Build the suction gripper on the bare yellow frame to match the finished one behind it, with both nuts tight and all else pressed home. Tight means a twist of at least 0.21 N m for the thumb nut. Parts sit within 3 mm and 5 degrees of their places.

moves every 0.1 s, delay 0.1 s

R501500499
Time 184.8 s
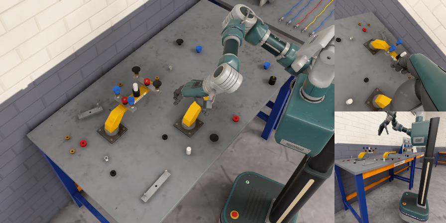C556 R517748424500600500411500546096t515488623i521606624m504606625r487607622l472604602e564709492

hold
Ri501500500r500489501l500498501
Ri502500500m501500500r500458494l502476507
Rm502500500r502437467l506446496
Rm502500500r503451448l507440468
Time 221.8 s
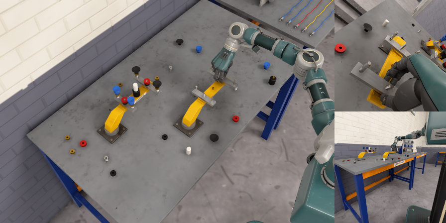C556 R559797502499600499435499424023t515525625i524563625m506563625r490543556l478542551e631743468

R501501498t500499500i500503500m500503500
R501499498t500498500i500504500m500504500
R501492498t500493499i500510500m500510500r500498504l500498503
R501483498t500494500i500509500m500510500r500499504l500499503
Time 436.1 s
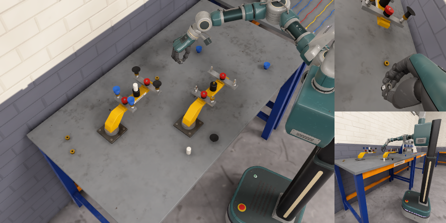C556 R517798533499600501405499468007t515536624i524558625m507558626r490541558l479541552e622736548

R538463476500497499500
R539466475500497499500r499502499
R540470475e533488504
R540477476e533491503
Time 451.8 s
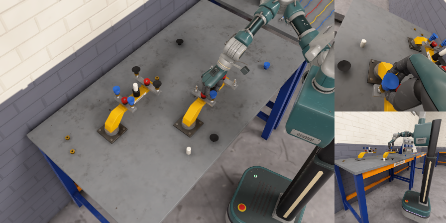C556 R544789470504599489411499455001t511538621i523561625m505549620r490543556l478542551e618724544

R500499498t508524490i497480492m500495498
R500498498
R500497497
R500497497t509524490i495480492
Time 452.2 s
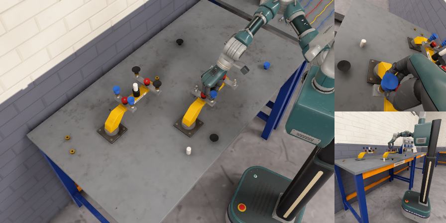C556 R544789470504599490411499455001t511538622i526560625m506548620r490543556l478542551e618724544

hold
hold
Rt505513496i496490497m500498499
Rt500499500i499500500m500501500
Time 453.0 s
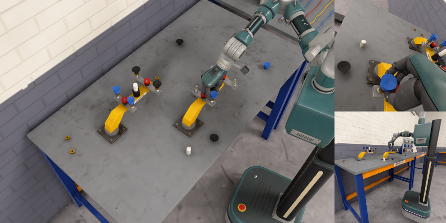C556 R543789470504599489411499454005t510535622i526562625m506549620r490543556l478542551e618724544

R501491498t503490501i500508500m501516504r500498503l501499503
R501481498t504482502i499513500m501526505r500499503
R499469496t504483502i498511500m500520504r500498506l501498506e504485497
R496464491t502492501i498505500r500500504l500499504e498480493
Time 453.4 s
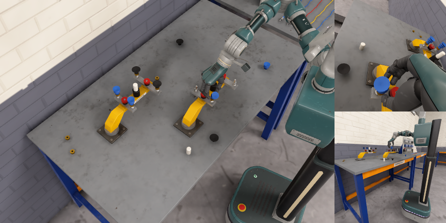C556 R543781469504599489411499455039t514519624i525574626m507573625r490541560l478540554e619721544

R488476474502500500500r500500502l500500503
R480495458503500501500t500501500r500500502l500500502
R476514452503500501500r500500502
R477526454502500501500r500500502e452500468
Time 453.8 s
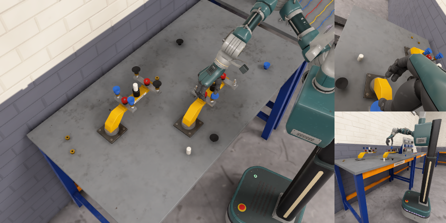C556 R536777455503600493411500454042t515518624i524575626m506575625r490541563l478539558e605714534

R479534457503500502500r500500502l501500501
R481536458503500502500
R481537459503500502500r500499501l501500501
R480537460503501502500r500499501e462521464
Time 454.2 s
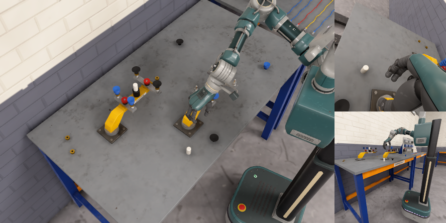C556 R528790440502600496411500454042t515518624i524575626m506575625r490541565l479539559e590717523

R482535463502501502500e467521464
R484531467502500502500
R488523475
R492516483
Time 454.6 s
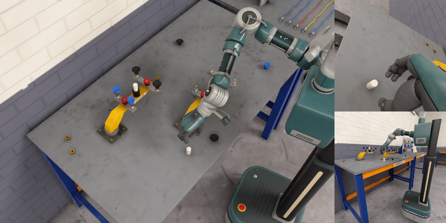C556 R520804425501600500411500454042t515518624i524575626m506575625r490540566l479539559e576725508

R496508492
R499503497
hold
hold
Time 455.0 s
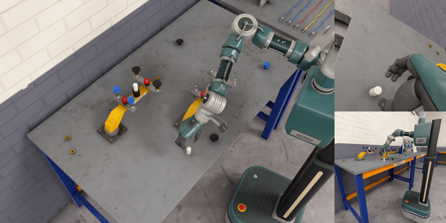C556 R518807422500600500411500455042t515518624i524575626m506575625r490540566l479539559e572729504

hold
hold
R501500500
R501501500
R501501500
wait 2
R500507498t500503500i500497500m500497500
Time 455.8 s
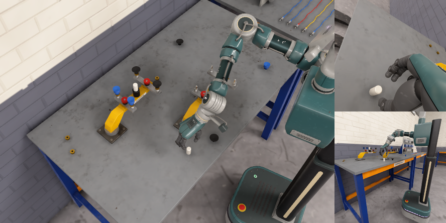C556 R518807422500600500411500455042t515518624i524575626m506575625r490540566l479539559e572729504

R499514498t500505500i500495500m500495500
R499518498t500505500i500495500m500495500
R500518498t500501500i500499500m500499500e497512497
R501517499t500508499i499496499m500496499r500500499l500500499e497510496
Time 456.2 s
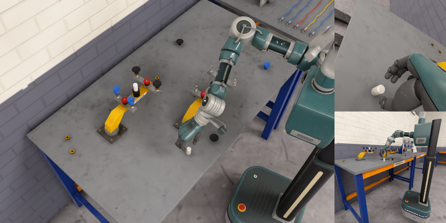C556 R518812422500600500411500455033t515522624i524571626m506571625r490540566l479539559e571733504

R501515499t500501500i500499500m500499500r500500501l500499500
R501511499t500505499i500497499m500497499r500500499
R501508499t500498500i500501500m500501500r500500501l500500501
R501504500
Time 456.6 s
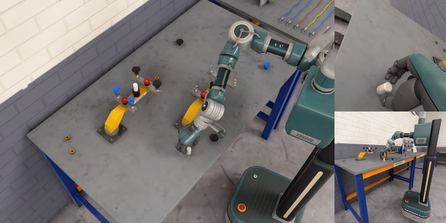C556 R518819422500600500411500454027t515526624i524568625m506568625r490540566l479539559e571737503

Rt500498501i500501501
hold
hold
Rt500503500i500497500m500498501
R500500499t500506500i500494500m500496501
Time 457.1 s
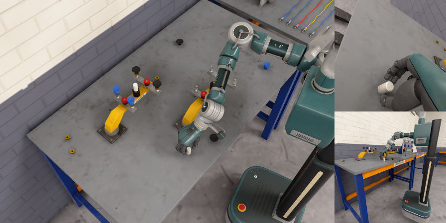C556 R518820422500600500411500455029t515525625i524569626m506569625r490540567l478539560e571738503

Rt500506500i500494500m500495500
Rt500505500i500494500m500494500
Rt500505500i500494500m500494500
Rt500505500m500495500
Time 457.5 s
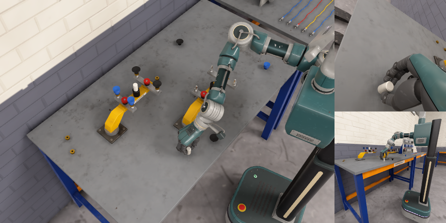C556 R518820422500600500411500455016t515531625i524562626m506563626r490540567l478539560e570738503

Rt500500499i500499499m500494499
Rt500503499i500497499m500499499
R501499499t501508498i499494499m500498499r500500499l500500499
R501492499t501513497i499493499m500498499r500500497l501500497
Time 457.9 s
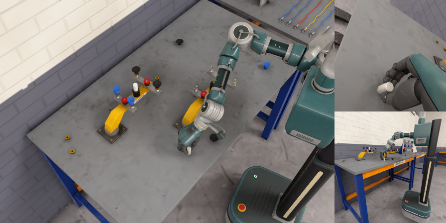C556 R518820422500600500411500455014t515530625i524561626m506559625r490540567l478539560e570738503

R501484501i499493498m500496499
R502476511m500496498r500500497l501501497
R503471522t502510497r500500497l501500497e513475518
R504468533r500500497l500500498
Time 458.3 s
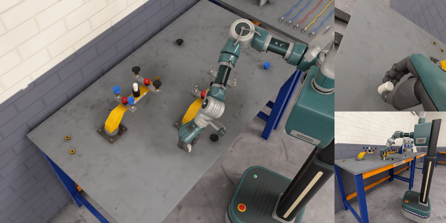C556 R518812425500600500411500455012t514533625i525560626m506559625r490540563l479540556e574731507

R505467539r500500497l500500498
R505467542
R504467542t503512497i498493497m500496498r500501497l500501498
R504467542t503513496i498492497m500495498l500501498e532478527
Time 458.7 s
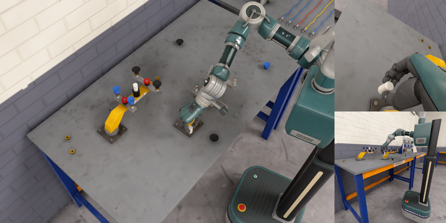C556 R520798442500600500411499455012t514532624i525560626m506559625r490540560l479540554e586721520

R505467542r500501498l500501498
R508469542r500501498
R511471542l500501499
R517475542t503513496r499501499e539495526
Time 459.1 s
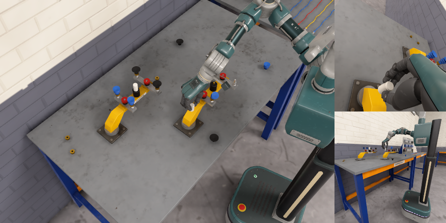C556 R522786458499600500411499455012t515533624i524560626m506559625r490541557l478541552e597715529

R524479542e543497525
R531486539
R536491536
R536495531501500499500
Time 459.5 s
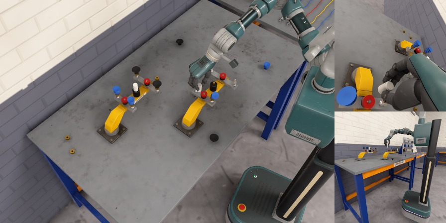C556 R534777478499600499411499455012t515533624i524560626m506559625r490542556l478542551e621716543

R532498525e541508515
R525500517e531506509
R517501511
R509500505
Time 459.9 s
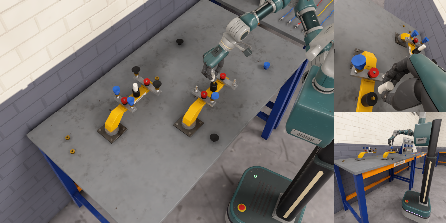C556 R545776488500600500411500455012t515533624i524560626m506559625r490542556l478542551e633718547

hold
hold
hold
hold
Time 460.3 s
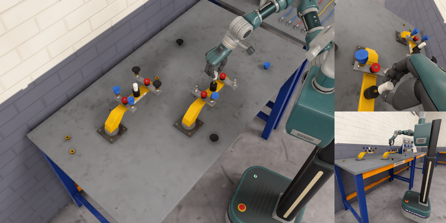C556 R547776490500600500411500455012t515533624i524560626m506559625r490542556l478542551e635719547

hold
hold
R500499498
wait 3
R500505498499500500500
R500510498
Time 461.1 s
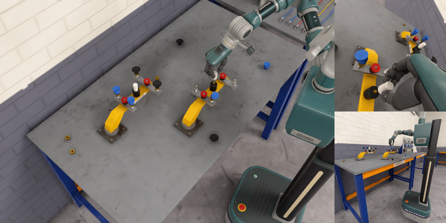C556 R547777489500600500411500455012t515533624i524560626m506559625r490542556l478542551e635719547

R500513499498500500500
R500512499498500500500
R500510499498500500500
R501507498
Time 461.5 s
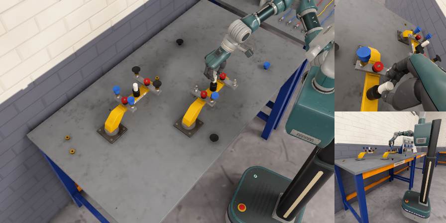C556 R547782489500600497411499455012t515533624i524560626m506559625r490542556l478542551e635722548

R501504498
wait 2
R500500499
hold
R500502499
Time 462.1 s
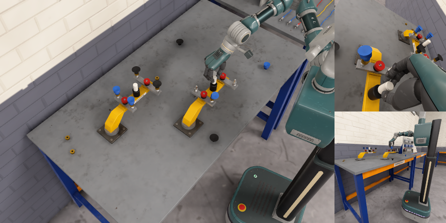C556 R547783489500600496411499455012t515533624i524560626m506559625r490542556l478542551e635723548

R500503499
R501503499
R501503498
hold
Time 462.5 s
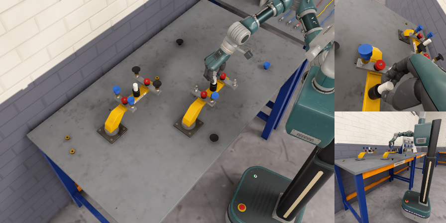C556 R547784490500600496411499455012t515533624i524560626m506559625r490542556l478542551e635723548

R500501498
hold
hold
Rt504517495i498489497m499494498r500501500
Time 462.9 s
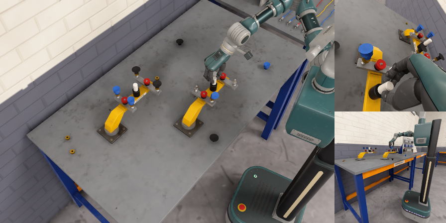C556 R547785489500600496411499455012t515533624i524560626m506559625r490542556l478542551e635723548

R500501499t505527490i497484494m499489495
Rt506534485i496480492m499485493
R500502498t506534484i495480491
R500505498i495480491
